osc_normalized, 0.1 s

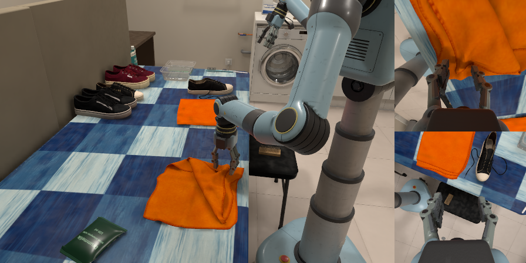R 620 -190 1049, 18 39 -90, 94 -35 3, 75. L 219 387 779, -1 -1 -100, 88 47 -1, 49. Camera -406 968 1391, 70 -52 -49, -59 -81 1

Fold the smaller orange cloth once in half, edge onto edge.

[0.000, 0.000, 0.000, 0.000, 0.000, 0.000, -0.44, 0.006, -0.004, -0.035, 0.000, 0.000, 0.000, 0.06]
